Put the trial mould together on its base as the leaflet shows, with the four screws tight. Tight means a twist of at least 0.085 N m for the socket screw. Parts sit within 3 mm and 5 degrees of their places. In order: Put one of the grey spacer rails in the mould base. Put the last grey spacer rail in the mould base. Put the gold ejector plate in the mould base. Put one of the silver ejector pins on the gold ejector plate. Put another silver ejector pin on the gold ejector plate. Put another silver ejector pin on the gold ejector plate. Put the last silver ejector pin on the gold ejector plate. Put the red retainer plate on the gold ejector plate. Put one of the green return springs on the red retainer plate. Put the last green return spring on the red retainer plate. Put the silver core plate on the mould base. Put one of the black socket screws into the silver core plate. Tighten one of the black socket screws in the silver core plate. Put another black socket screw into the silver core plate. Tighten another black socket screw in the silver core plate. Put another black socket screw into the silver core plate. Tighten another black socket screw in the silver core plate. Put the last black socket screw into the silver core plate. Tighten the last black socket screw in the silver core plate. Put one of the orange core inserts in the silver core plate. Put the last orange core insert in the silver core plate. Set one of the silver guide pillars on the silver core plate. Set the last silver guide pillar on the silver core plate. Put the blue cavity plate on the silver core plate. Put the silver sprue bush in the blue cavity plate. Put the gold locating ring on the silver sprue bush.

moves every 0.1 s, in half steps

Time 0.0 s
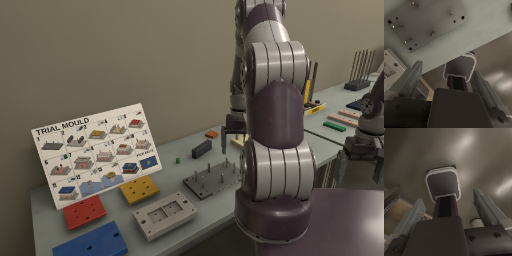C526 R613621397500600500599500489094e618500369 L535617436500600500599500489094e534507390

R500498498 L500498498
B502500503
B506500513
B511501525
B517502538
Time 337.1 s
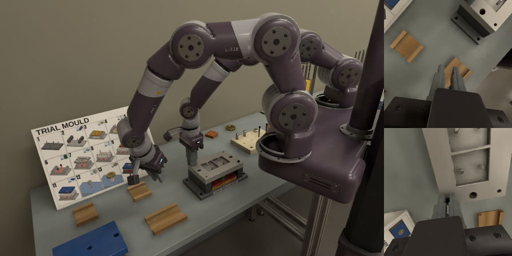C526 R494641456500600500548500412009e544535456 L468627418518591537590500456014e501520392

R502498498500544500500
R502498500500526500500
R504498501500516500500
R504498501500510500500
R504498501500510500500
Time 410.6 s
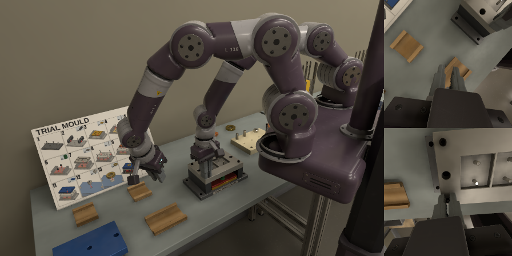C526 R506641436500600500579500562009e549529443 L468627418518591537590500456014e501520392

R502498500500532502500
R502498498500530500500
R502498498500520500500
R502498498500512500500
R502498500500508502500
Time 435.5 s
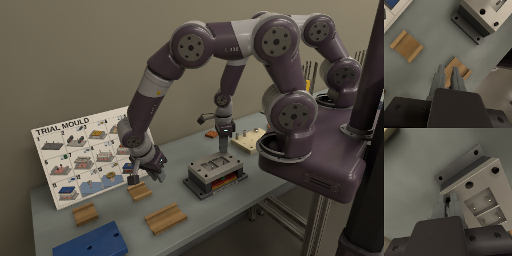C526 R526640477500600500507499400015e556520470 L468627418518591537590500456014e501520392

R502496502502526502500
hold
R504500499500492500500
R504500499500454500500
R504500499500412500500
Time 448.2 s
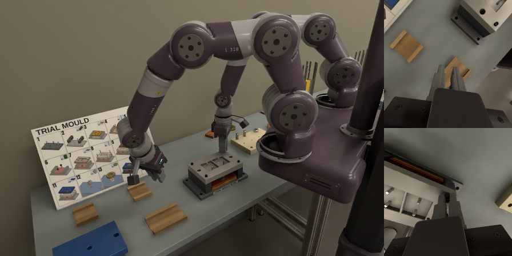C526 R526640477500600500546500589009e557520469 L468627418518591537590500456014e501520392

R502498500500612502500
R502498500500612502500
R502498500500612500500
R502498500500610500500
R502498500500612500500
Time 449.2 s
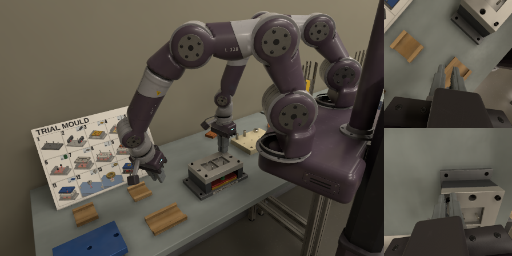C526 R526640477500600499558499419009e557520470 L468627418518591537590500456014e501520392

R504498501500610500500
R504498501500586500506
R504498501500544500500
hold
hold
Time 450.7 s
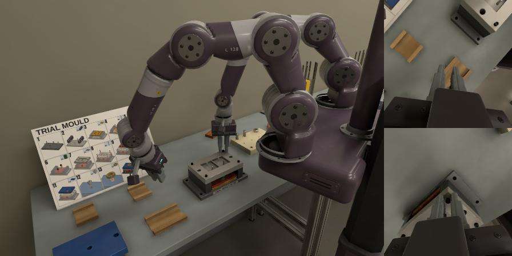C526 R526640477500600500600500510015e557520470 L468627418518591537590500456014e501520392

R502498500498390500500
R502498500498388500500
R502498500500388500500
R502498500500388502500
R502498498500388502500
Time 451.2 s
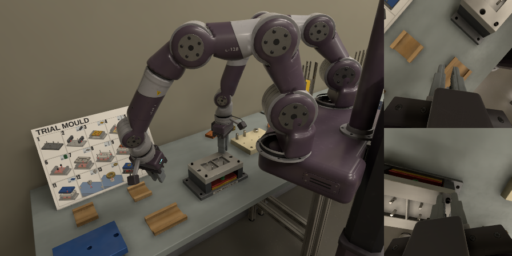C526 R526640477500600500553500585015e557520470 L468627418518591537590500456014e501520392

R504498501500388500500
R504498501502388500500
R502498500500388500500
R502500500500388500500
R502500500500388500500
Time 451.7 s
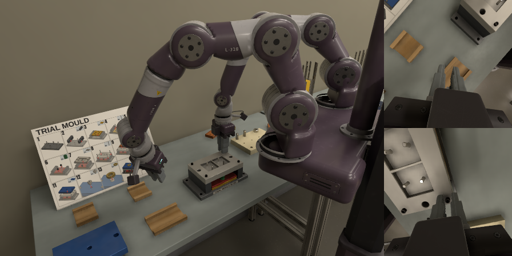C526 R526640477500600499446501584015e557520470 L468627418518591537590500456014e501520392

R504498501500390502500
R504498499500388502500
R504498499500390500500
R502498498502388500500
R502498500500388502500
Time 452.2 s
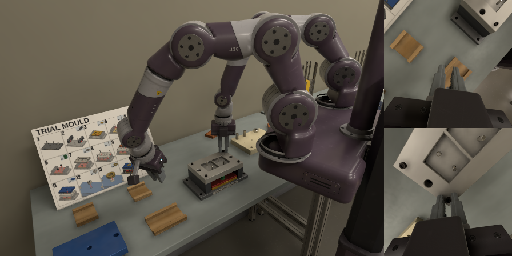C526 R526640477501600500400501509015e557520470 L468627418518591537590500456014e501520392

R502498500500388502500
R504498501500390500500
R504500501500390500500
R502500500500412502500
R502498500500456502500
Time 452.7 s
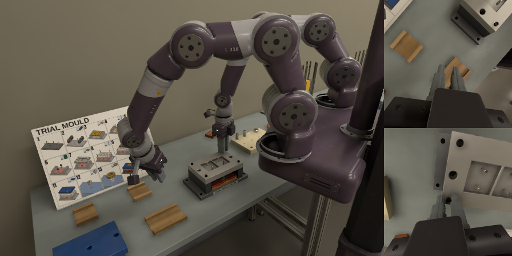C526 R526640477500600500444500417015e557520470 L468627418518591537590500456014e501520392

hold
R504498501500500500500
hold
R502498500500500500493
hold
hold
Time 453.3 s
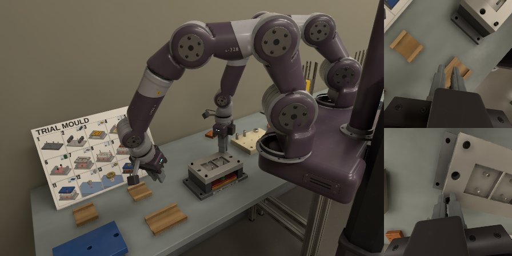C526 R526640477500600500448500414009e557520470 L468627418518591537590500456014e501520392

hold
R504498501500524500500
R504500501500568500500
R504500501500600500500
R504500501500612500500
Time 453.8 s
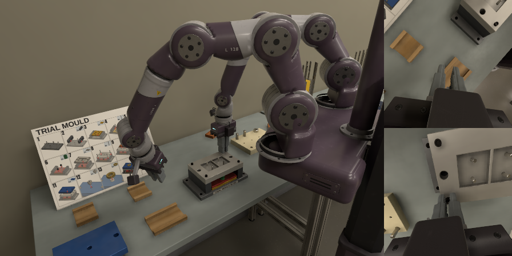C526 R526640477500600499413500451009e557520470 L468627418518591537590500456014e501520392

R504498501500610500500
R504498501500612498500
R502498500500612498500
R502498500500610500500
R502498500500610500500
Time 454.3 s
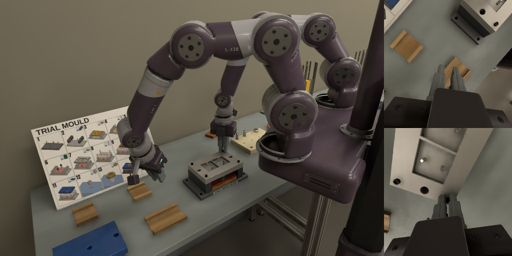C526 R526640477500600500413500549009e557520470 L468627418518591537590500456014e501520392

R502498500500612500500
R504500501500612500500
R504500501500610500500
R504500501500612500500
R504498501500612500500
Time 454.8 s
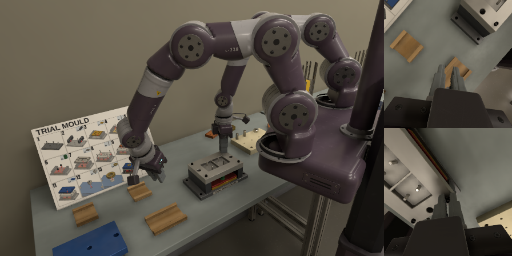C526 R526640477500600500497500600009e557520470 L468627418518591537590500456014e501520392

R504498501500610500500
R502498500498610500500
R502498500498612500500
R502498500500612500500
R502498500500612500500
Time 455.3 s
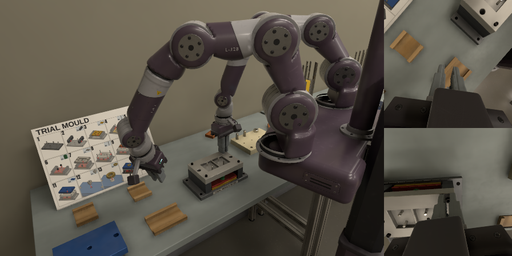C526 R526640477500600500577500563009e556520470 L468627418518591537590500456014e501520392

R502498500500612500500
R502498500500612500500
R502498500500612500500
R502498500500612500500
R502498500500610500500
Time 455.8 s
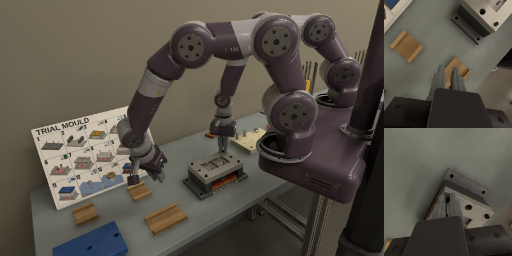C526 R526640477500600500591500458009e556520470 L468627418518591537590500456014e501520392

R504498501500612500500
R504498501500612500500
R504498501500612500500
R504498501500612500500
R504498501500586500505
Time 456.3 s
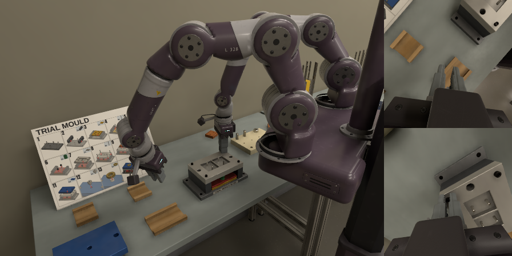C526 R526640477500600499513499401011e556520470 L468627418518591537590500456014e501520392

R504498501500542500500
hold
hold
R502500498502476500500
R502500500502432500500
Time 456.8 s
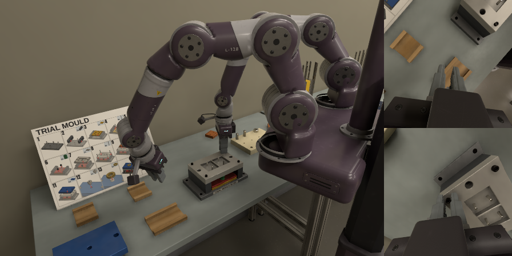C526 R526640477500600500514500401014e556520470 L468627418518591537590500456014e501520392

R502498500500400500500
R502498500500388500500
R502498500500388500500
R502498500500388500500
R502498500500388500500
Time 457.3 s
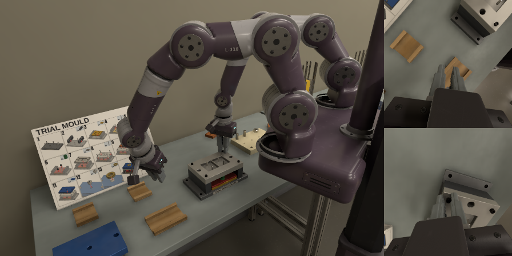C526 R526640477500600500591500459014e556520470 L468627418518591537590500456014e501520392

R504500499498388500500
R504500499498388500500
R502498500500388502500
R502498500500388502500
R502498500500388500500
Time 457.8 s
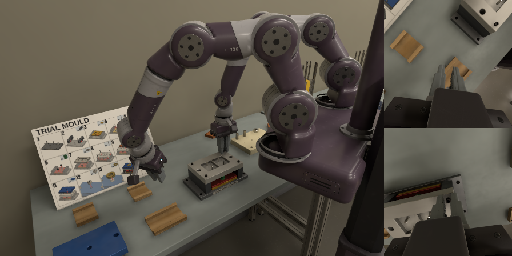C526 R526640477500600499582501557014e556520470 L468627418518591537590500456014e501520392

R502498500500388500500
R502498500500390500500
R504498501500390500500
R504498501500388500500
R502498500500388502500
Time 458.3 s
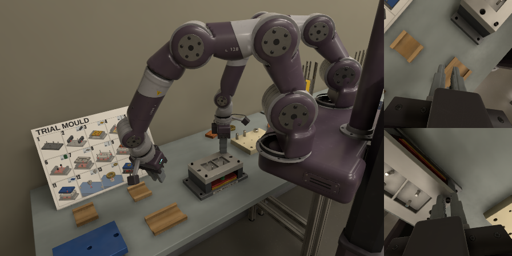C526 R526640477500600499494501600014e556520470 L468627418518591537590500456014e501520392

R502498500500388502500
R502498500502390500500
R502498500502390500500
R504498499500388500500
R504498499500388500500
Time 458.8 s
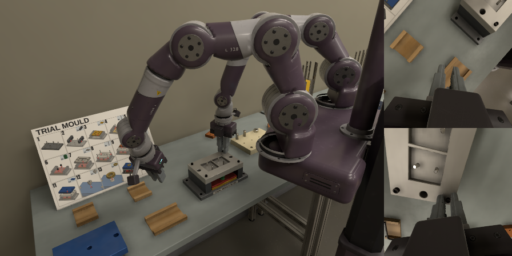C526 R526640477500600500412500547014e556520470 L468627418518591537590500456014e501520392

R504498501500390500500
R502500500500388502500
R502500500500388502500
R502498500500390500500
R502498500500388500500
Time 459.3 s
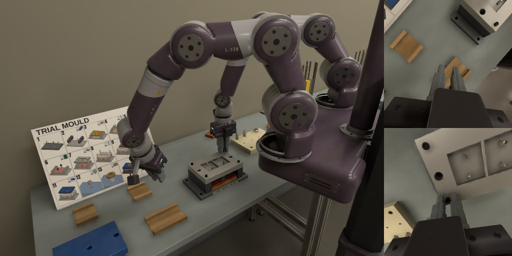C526 R526640477501600500413500450014e556520470 L468627418518591537590500456014e501520392

R502498500500388502500
R504498501500412502500
R504498501500456500500
hold
hold
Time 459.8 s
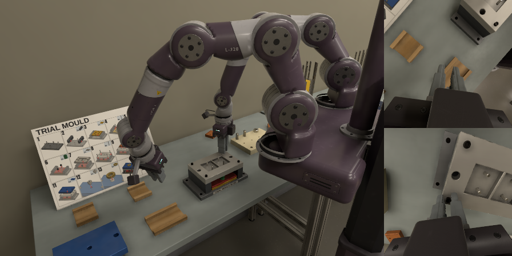C526 R526640477500600500449500414014e556520470 L468627418518591537590500456014e501520392

R502498500500502502494
hold
R504498501500500500500
hold
R504498501500508500497
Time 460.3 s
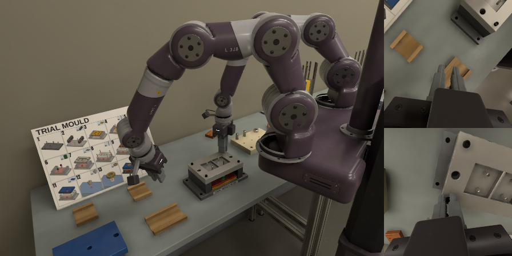C526 R526640477500600500448500415009e557520470 L468627418518591537590500456014e501520392

R504500501500546500500
R504500501500586500500
R504500501500608500500
R504500501500612500500
R504500499500612498500
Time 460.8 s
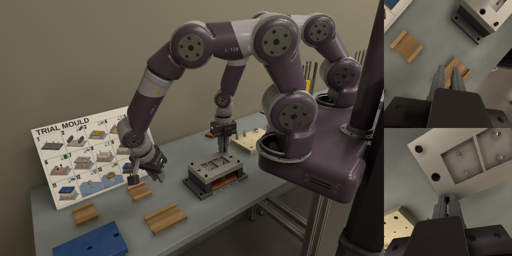C526 R526640477500600500402500481009e557520470 L468627418518591537590500456014e501520392

R502500498500612498500
R502500498500610500500
R502500498500612500500
R502500498500612500500
R502500498500612500500
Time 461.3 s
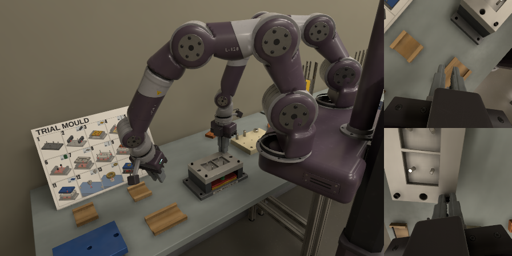C526 R526640477500600500432500573009e556520470 L468627418518591537590500456014e501520392

R502500498500612500500
R502500500498612500500
R502500500498612502500
R502500500500610500500
R502500500500612500500
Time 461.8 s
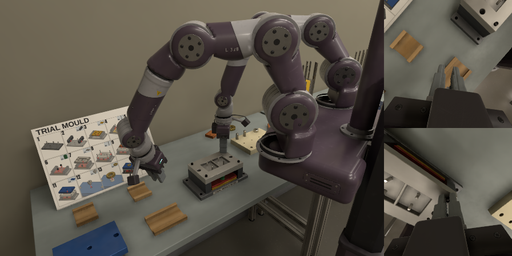C526 R526640477500600500526500596009e556520470 L468627418518591537590500456014e501520392

R502500500500612500500
R502500500500612500500
R502500502500610500500
R502500502500612500500
R502500502500612500500
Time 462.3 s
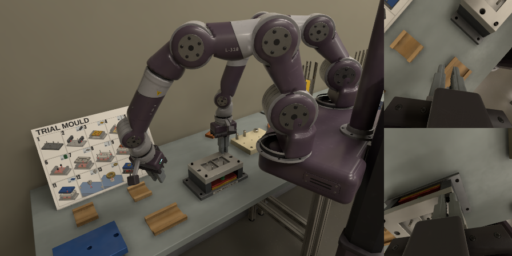C526 R526640476500600499596500527009e556520470 L468627418518591537590500456014e501520392

R502500502500612500500
R502500502500612500500
R504500503502612500500
R504500503502610500500
R504500503500610500500
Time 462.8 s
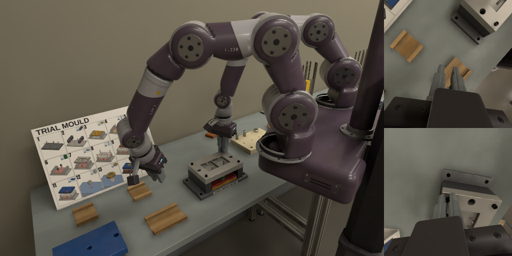C526 R526640476500600500574500432009e556520470 L468627418518591537590500456014e501520392

R504500503500612500500
R504500503500612500500
R504500503500606500506
R504500501502566500500
R504498501502518500500
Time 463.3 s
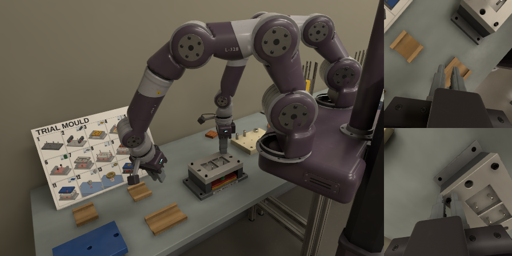C526 R526641477500600500503500400015e556521470 L468627418518591537590500456014e501520392

R504498499500458500500
R502498500500412500500
R502498500500392500500
R502498500500388500500
R502498500500388500500
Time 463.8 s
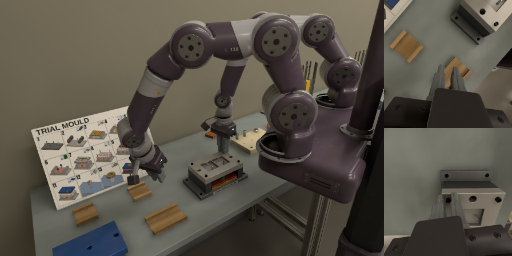C526 R526641477500600500575500434015e556520470 L468627418518591537590500456014e501520392

R502500500500388502500
R504498499500390502500
R504498499500388500500
R502498500500390500500
R500498500500388500500
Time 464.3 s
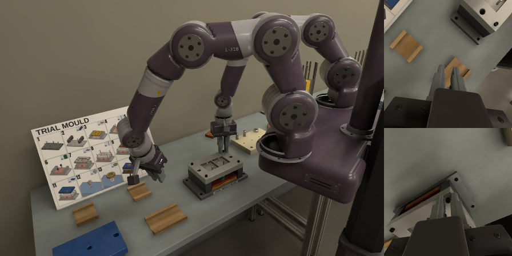C526 R526641477500600500596500529015e556520470 L468627418518591537590500456014e501520392

R502498500500388500500
R502498500500388500500
R504500501500388500500
R504500501500388500500
R502500500500390500500
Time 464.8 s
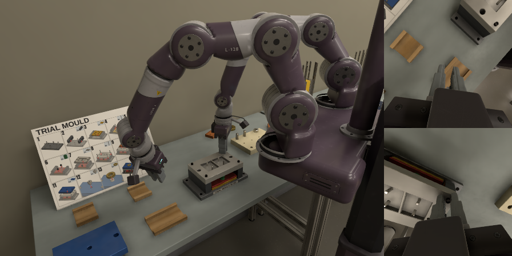C526 R526641477500600500525500597015e556521470 L468627418518591537590500456014e501520392

R502498500500388502500
R502498500500388502500
R504498501500388500500
R504498501500388500500
R502498498500386500500
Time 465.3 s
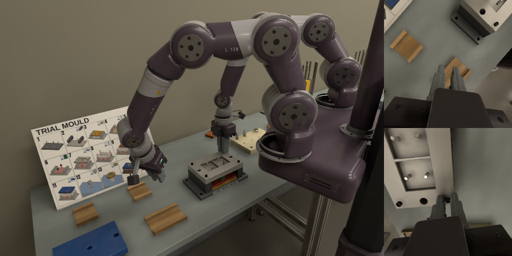C526 R526641477500600499430501572015e556521470 L468627418518591537590500456014e501520392

R502500498502388502500
R502500500500390502500
R504498501500388500500
R504498501500388500500
R504498501500388500500
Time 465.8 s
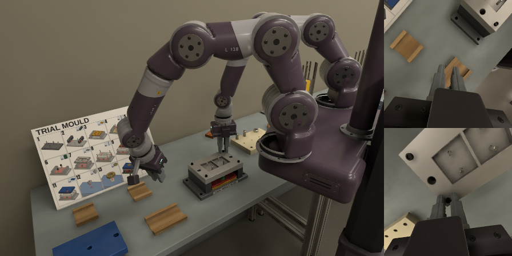C526 R526641477500600499402500479015e556521470 L468627418518591537590500456014e501520392

R502498500500388502500
R502498500500388502500
R504498501500396502500
R504500501500432500500
hold
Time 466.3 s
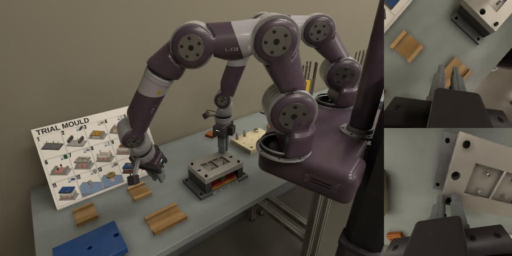C526 R526641477500600500447500415015e556521470 L468627418518591537590500456014e501520392

hold
hold
R504498499500500502486
hold
hold
hold
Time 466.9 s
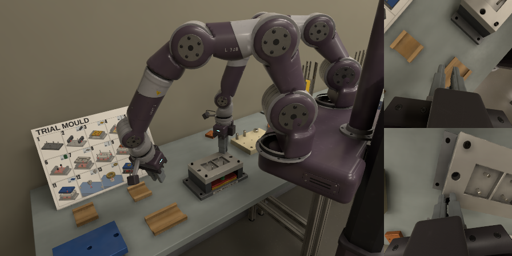C526 R526641477500600499448499414009e557521470 L468627418518591537590500456014e501520392

R504498501500524500500
R504498501500564500500
R504498501500592498500
R504498501500602498500
R504498501500602500500
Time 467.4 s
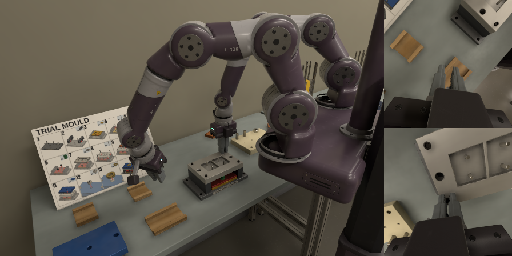C526 R526641477500600500406500466009e556521470 L468627418518591537590500456014e501520392

R504498501500602500500
R504498501500602500500
R504498501500604498500
R504498501500604498500
R504498501500602500500
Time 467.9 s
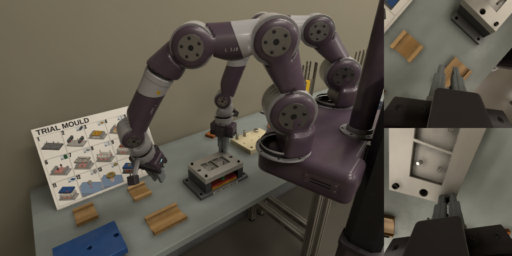C526 R526641477500600500417500556009e556521470 L468627418518591537590500456014e501520392

R502498500500602500500
R502498498500604500500
R502498498500604500500
R502498500500604500500
R502496500498604500500
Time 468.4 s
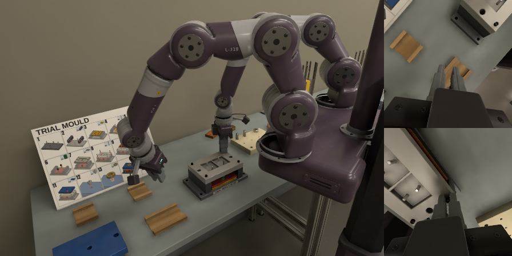C526 R526641477500600500496500600009e556521469 L468627418518591537590500456014e501520392

R502496500500604502500
R502498500500606500500
R502498500500604500500
R502498500500586500500
R502498500500556502500
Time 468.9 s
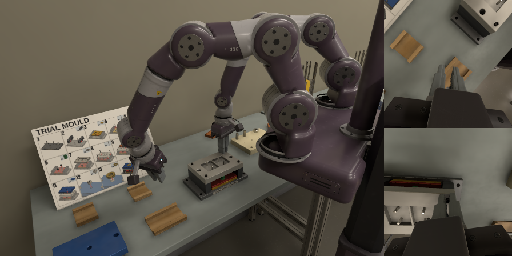C526 R526641477500600500569500573009e556521470 L468627418518591537590500456014e501520392

R502498500500534502500
R504498501500520500500
R504498499500514500500
R504498499500510500500
R504498499500508500500
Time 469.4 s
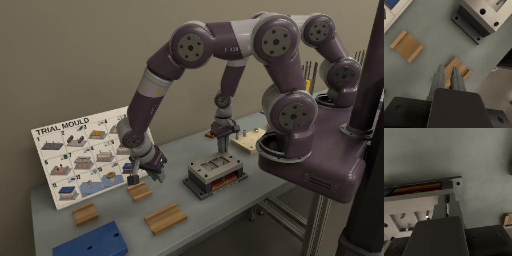C526 R526641477500600500582500558009e556521470 L468627418518591537590500456014e501520392

R504498499500508500500
R504498499500508500500
hold
hold
R504498501498516500500
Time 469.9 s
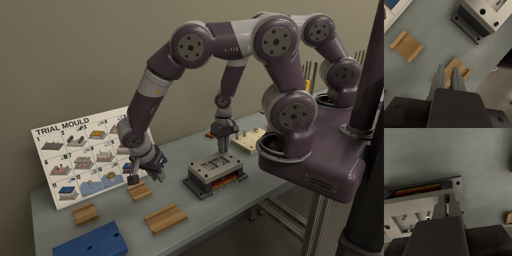C526 R526641477500600500585500553009e556521470 L468627418518591537590500456014e501520392

R504498501498532500500
R504498501500530500500
R504498501502520500500
R504498501500512500500
R504498501500510500500
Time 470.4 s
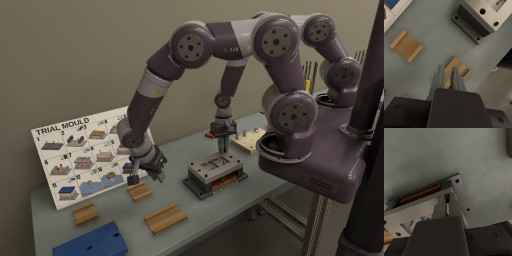C526 R526641477500600500593500536009e556521470 L468627418518591537590500456014e501520392

R504498501500510500500
R504498501500508500500
hold
hold
R504498501500518500500
